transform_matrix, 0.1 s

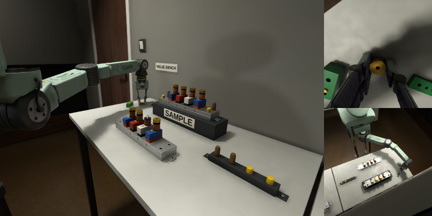R 838 325 869, 0 0 -100, 86 -51 0, 25. Base. Camera 249 -551 1175, 63 71 -32, 75 -66 1
matrix: 0.507 0.862 -0.001 0.838 0.862 -0.507 0.000 0.325 -0.001 -0.001 -1.000 0.869; gripper: 0.025
base: 0.000 0.000 0.000

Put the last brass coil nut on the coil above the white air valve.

matrix: 0.508 0.861 -0.001 0.838 0.861 -0.508 -0.001 0.325 -0.001 0.000 -1.000 0.869; gripper: 0.013
